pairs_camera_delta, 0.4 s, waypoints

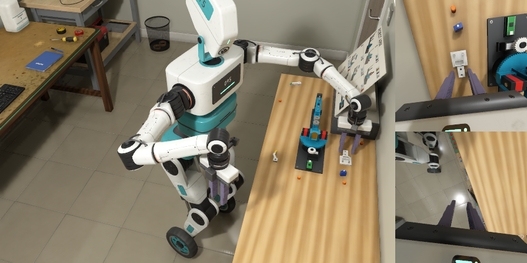R 72 220 1318, 4 74 67, 68 47 -57, 35. L 653 81 1718, 4 74 67, -96 -15 22, 40. Base. Camera 2110, -4 -74 -67

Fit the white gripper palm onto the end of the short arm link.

R: position x=+0 y=+1 z=+0 rotation rx=+0.3 ry=+0.1 rz=+0.0 | L: position x=+1 y=+10 z=+9 rotation rx=+0.0 ry=+0.0 rz=-0.1 | base forward=-1 left=+0 turn_left=+0.0
